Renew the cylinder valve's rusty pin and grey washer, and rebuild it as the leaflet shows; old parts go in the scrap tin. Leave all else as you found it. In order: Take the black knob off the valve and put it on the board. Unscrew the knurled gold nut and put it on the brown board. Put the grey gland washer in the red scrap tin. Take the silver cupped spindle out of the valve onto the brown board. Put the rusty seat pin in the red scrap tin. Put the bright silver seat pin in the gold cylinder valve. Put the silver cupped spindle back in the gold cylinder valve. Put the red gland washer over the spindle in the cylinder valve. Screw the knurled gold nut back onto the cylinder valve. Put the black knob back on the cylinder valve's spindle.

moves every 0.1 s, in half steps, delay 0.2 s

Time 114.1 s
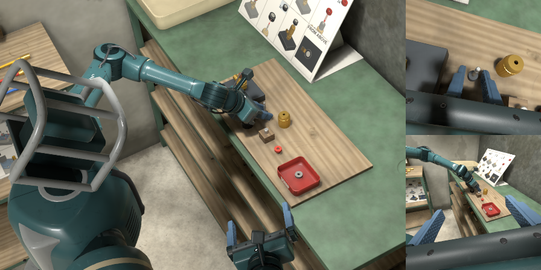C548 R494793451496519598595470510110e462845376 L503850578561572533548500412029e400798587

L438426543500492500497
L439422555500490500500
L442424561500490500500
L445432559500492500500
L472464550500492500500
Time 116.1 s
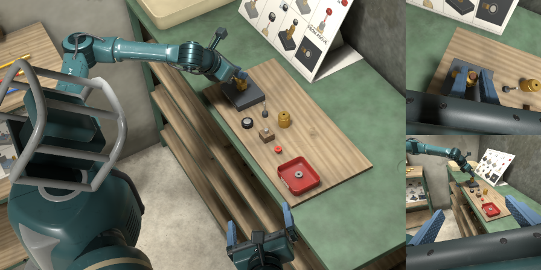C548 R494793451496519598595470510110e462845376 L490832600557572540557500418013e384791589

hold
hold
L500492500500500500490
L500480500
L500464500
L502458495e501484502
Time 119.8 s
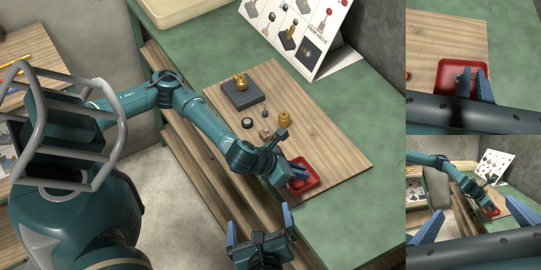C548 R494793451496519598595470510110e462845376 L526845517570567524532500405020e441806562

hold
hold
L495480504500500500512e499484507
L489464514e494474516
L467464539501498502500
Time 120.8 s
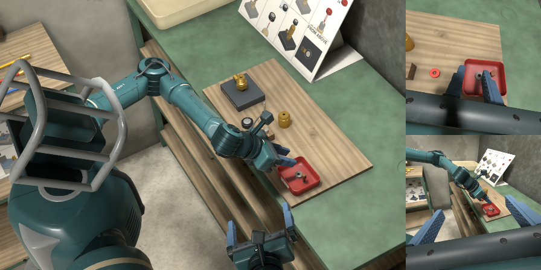C548 R494793451496519598595470510110e462845376 L514838530569568525534500406030e426801576

L430494579500494504500e410476544
L439498575e414476533
L469512558499496503500
L496522537499496503500
L507520516499498503500
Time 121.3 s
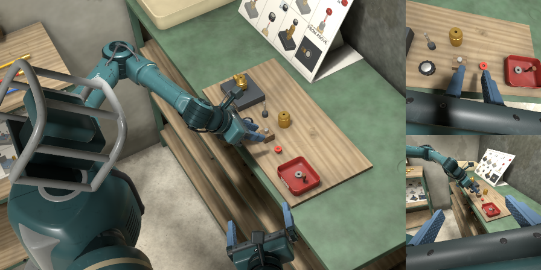C548 R494793451496519598595470510110e462845376 L496837550566571527538500407030e405796586

hold
hold
hold
L516510511
L530520519
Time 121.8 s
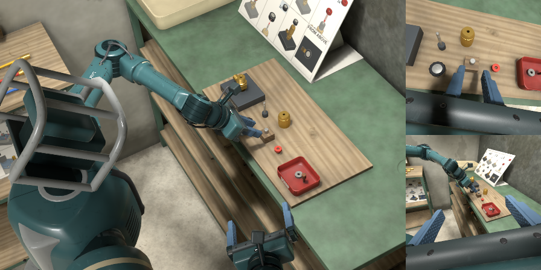C548 R494793451496519598595470510110e462845376 L497840553564572527539500408030e404796586

L535524520
L531520515
L522512510
L513506505500500500477
L505504502
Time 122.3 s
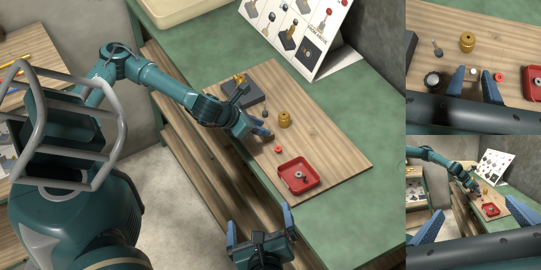C548 R494793451496519598595470510110e462845376 L504844557564572527539500408030e408799585

hold
hold
hold
L500490500
L500480500
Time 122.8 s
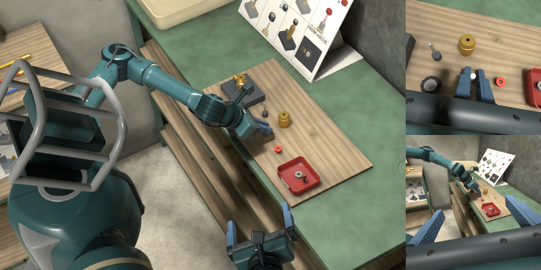C548 R494793451496519598595470510110e462845376 L505845557564572527539500408011e408799584

L500466500
L497458503
L483456527500496500500
L468460551500490500500
L456464570500488500500
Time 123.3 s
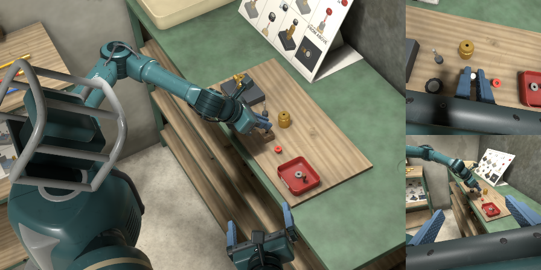C548 R494793451496519598595470510110e462845376 L504838558564572527539500408011e406796586

L452464576500486500500
L450466581500486500500
L452472580500486500500
L453478577500486500500
L453482573501488502500
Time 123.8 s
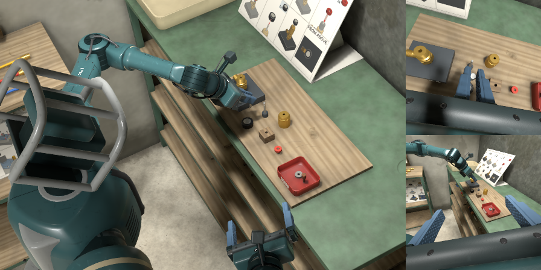C548 R494793451496519598595470510110e462845376 L493828577561572534550500413011e390790589

L462488558501490502500
L473492543500492500500
L486498524
hold
hold
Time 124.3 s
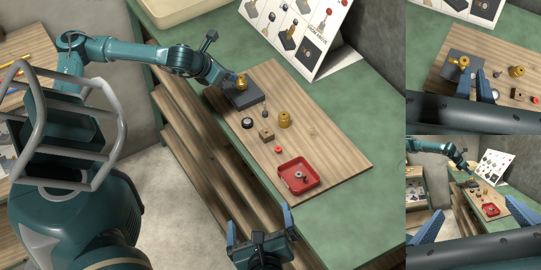C548 R494793451496519598595470510110e462845376 L483825592557572540557500418011e379788589

hold
L514500516
L527502532e519496503
L532504538
L527504532
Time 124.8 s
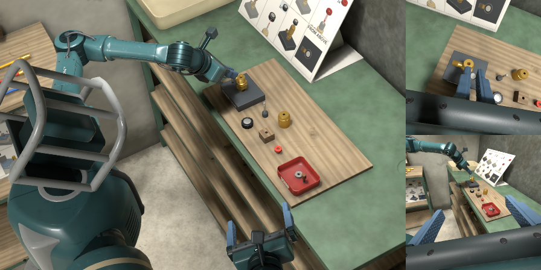C548 R494793451496519598595470510110e462845376 L485825595557572540557500418011e381788589

L516504521
L509504511
L505504507
L501508502
L500512500
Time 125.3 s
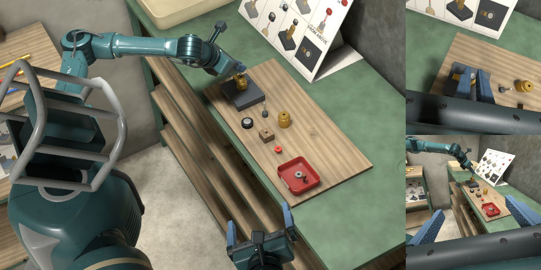C548 R494793451496519598595470510110e462845376 L490826601557572540557500418011e384788589

L500512500
L500508500
hold
hold
L501502502
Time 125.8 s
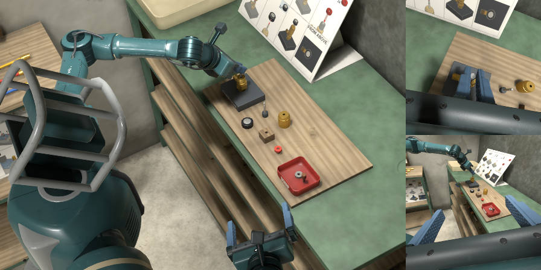C548 R494793451496519598595470510110e462845376 L490828600557572540557500418011e384789589

L500498504
L499498503
L497498499
L499500498
L504500498
